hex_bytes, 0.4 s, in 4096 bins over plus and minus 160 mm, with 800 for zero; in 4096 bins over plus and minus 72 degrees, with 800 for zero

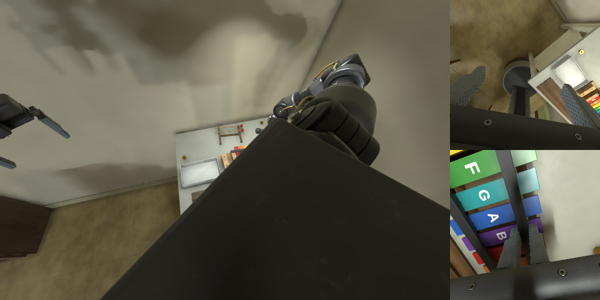R 259 751 514, -1 100 0, -18 0 98, 13. L -473 315 209, 0 100 0, 66 0 75, 110. Base. Head -49 57. Camera 818, 0 84 54, 100 0 0

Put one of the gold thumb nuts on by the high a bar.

800800800800800800ABE800800800800800800000800800800800800
